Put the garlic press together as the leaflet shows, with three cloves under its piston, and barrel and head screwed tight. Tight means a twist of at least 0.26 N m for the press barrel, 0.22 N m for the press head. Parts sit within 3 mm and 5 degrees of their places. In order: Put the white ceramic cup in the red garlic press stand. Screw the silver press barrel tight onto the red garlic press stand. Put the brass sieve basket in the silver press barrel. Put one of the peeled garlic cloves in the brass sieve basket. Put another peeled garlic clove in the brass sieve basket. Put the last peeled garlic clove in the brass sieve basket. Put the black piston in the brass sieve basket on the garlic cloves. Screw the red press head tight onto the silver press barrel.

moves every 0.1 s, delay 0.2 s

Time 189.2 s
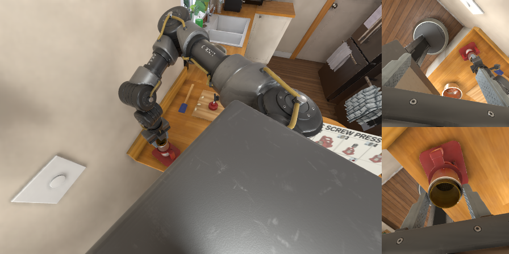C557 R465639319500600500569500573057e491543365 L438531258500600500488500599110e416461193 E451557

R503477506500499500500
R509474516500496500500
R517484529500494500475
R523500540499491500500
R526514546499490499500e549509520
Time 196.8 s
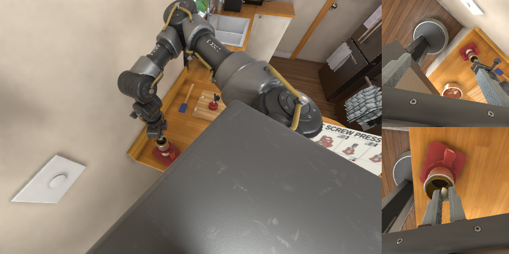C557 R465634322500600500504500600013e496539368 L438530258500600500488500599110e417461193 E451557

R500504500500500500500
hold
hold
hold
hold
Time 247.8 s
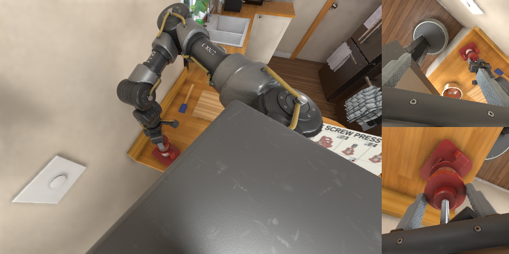C557 R465637319500600501526501403066e491541365 L438531258500600500488500599110e416462193 E451557

R500501500
R501499500
R501490500
R500478500e502478498
R500463500e506465498
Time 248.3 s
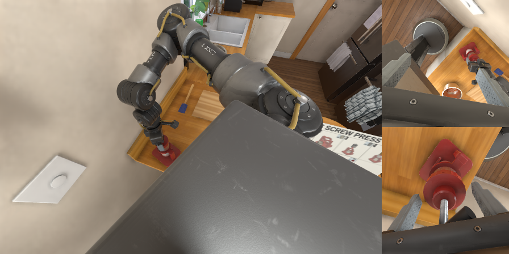C557 R465638319500600501524501403085e491541365 L438531258500600500488500599110e416462193 E451557

R500453500e511458499
R501446500e515456498
R503447502e519456497
R512460513500496500500
R521476524500491500500
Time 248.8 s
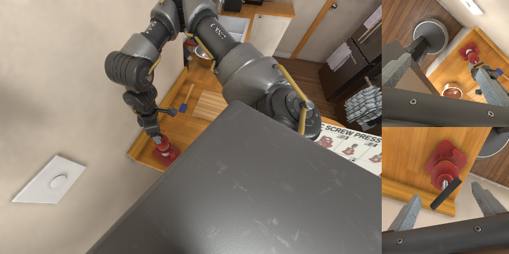C557 R465619319500600501524501403085e495525364 L438531258500600500488500599110e416461193 E451557

R529490532500489499500e547485515
R532496536500488499500e549489513
R532498535500488500500e551497513
R530498532500488500500e550505513
R525498527500490499500e542506510
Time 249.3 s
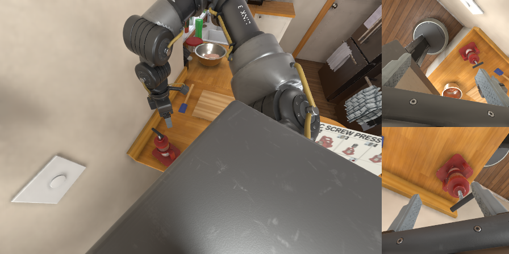C557 R477607332500600501540501408085e515513368 L438531258500600500488500599110e416461193 E451557

R519499521500492499500e532505506
R510500512
hold
R500499500
hold
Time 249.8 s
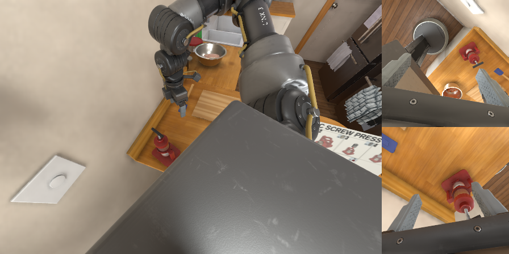C557 R486606343500600500552500414085e534516373 L438531258500600500488500599110e416461193 E451557

hold
hold
hold
hold
hold
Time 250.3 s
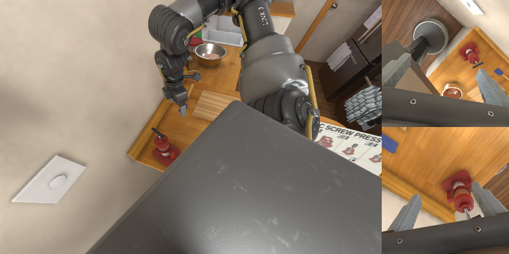C557 R487606343500600500551500414085e534515373 L438531258500600500488500599110e416461193 E451557

hold
hold
hold
R500500500
hold
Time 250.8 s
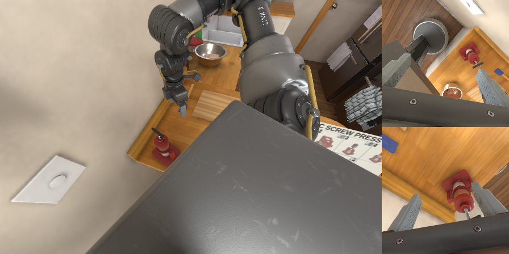C557 R487606343500600500551500414085e534515373 L438531258500600500488500599110e416461193 E451557

hold
hold
hold
hold
hold
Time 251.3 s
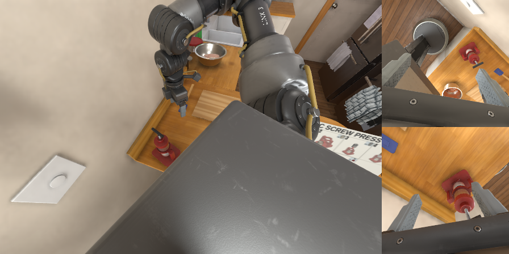C557 R486606343500600500551500414085e534515373 L438531258500600500488500599110e416461193 E451557

done
